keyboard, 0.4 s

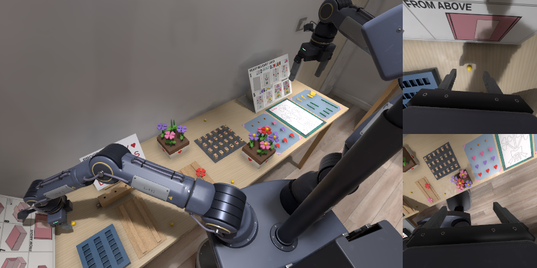R 417 402 710, 0 100 0, 95 0 30, 110. L -502 870 325, 0 100 0, -39 0 92, 63. Base. Camera 924, 3 73 69, 100 -4 0

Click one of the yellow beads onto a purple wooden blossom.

L> f29 s1 x34
